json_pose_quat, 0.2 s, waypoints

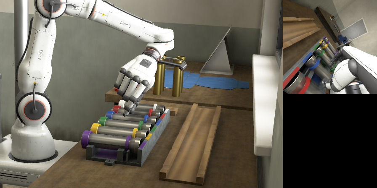R 388 51 78, -35 -15 -93, 2 -99 15, 34, tips 21 28 177, 21 105 178, 9 61 105, -14 57 94, -30 56 85. Camera 750 -1450 495, -20 95 -23, 97 22 5
{"arm": {"position": [0.388, 0.051, 0.078], "rotation": [0.075, 0.981, -0.004, -0.177], "gripper": 0.034, "thumb": [0.021, 0.028, 0.177], "index": [0.021, 0.105, 0.178], "middle": [0.009, 0.061, 0.105], "ring": [-0.014, 0.057, 0.094], "little": [-0.030, 0.056, 0.085]}}

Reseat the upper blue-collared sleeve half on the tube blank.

{"arm": {"position": [0.389, 0.051, 0.074], "rotation": [0.075, 0.982, -0.004, -0.176], "index": [0.021, 0.104, 0.178], "middle": [0.009, 0.062, 0.105], "ring": [-0.014, 0.057, 0.093], "little": [-0.030, 0.056, 0.084]}}
